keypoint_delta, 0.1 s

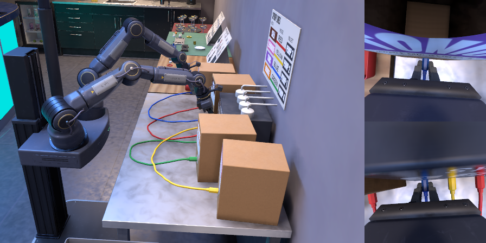R 181 716 1423, 42 91 -1, -3 0 -100, 17. L 94 717 1767, 42 91 -2, -5 0 -100, 17. Base. Camera 779, 2 46 89, 100 -4 0

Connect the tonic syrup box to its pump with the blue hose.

R499499500500501523498500475 L498499500499501474502501522 B500500500
